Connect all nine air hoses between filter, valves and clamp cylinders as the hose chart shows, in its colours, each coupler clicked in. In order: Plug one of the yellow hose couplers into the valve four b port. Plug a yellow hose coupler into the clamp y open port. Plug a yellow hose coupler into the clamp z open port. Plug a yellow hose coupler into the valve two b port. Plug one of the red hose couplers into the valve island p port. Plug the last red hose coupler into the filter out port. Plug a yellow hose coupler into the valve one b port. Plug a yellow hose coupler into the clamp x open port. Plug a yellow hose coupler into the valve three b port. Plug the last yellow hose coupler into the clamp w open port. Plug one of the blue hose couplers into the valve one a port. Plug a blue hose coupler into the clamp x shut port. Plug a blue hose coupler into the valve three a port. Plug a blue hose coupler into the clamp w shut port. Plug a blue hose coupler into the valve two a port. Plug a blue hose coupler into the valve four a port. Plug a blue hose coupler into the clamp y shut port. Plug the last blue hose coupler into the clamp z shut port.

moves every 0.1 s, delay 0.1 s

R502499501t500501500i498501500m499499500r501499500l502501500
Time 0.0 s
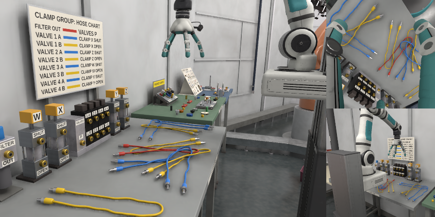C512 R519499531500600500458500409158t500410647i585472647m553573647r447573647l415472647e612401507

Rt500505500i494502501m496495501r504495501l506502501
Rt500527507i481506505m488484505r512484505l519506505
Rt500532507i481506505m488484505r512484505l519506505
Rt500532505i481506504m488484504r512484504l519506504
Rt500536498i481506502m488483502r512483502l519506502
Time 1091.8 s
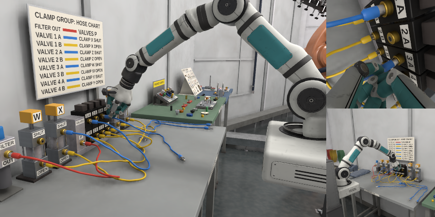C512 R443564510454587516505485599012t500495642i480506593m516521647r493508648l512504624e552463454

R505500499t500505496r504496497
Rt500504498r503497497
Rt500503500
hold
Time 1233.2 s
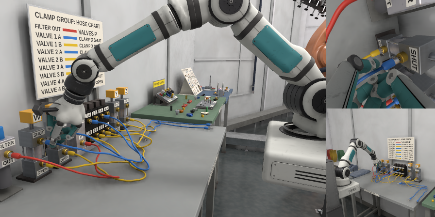C512 R417564430454588512497485599023t500484646i480506593m515522646r491513647l512504624e539467423

R501500500
R500501500
hold
R500500501
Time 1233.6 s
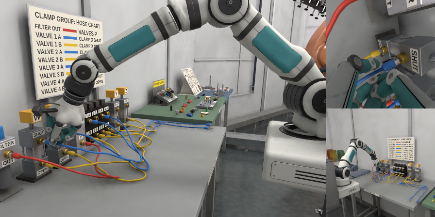C512 R416565430454588512497485599023t500484646i480506593m515522646r491513647l512504624e539468423

hold
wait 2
Rt500508500r505493499
hold
Rt500507500r505493499
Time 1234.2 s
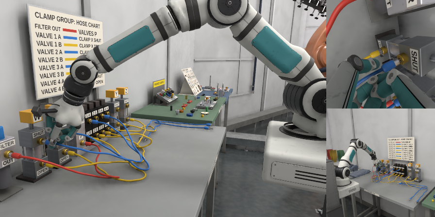C512 R416565430454588512497485599019t500487647i480506593m515522646r492511647l512504624e538468423

hold
hold
hold
hold
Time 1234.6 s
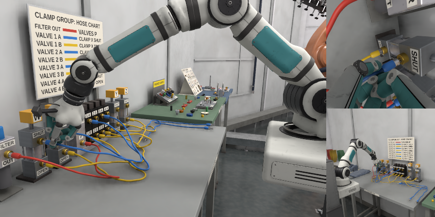C512 R416565430454588512497485599015t500489648i480506593m515522646r494507647l512504624e538468423

Rt500505497
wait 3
R500498501
R499498501
R498499501
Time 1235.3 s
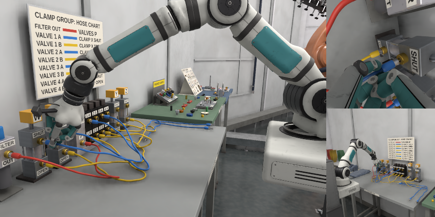C512 R416565430454588512497485599015t500488648i480506593m515522646r494507647l512504624e538469423

R497499502499500500500
R497498502
R496498502t500507496r505497497
R496498502t500511493r507496496
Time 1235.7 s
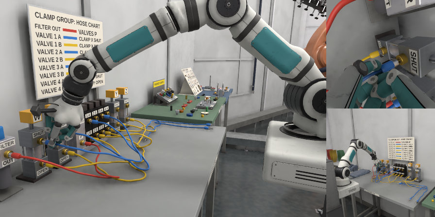C512 R415565430455589511497486599015t500488648i480506593m515522646r494506646l512504624e538469424

R496498503t500513492r509495495
R496498503t500516490r511493494
R496498502t500519488r512493494
Rt500522486r513494494
Rt500524485
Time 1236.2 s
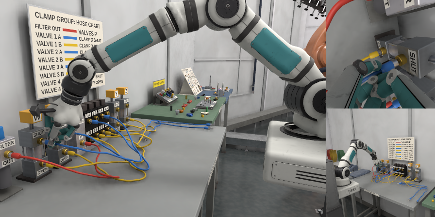C512 R415565430455589511497486599015t500489648i480506593m515522646r494507646l512504624e537470424

Rt500526483r514494493
R496498503
R495498503
R494497504
R493497504
R492497504
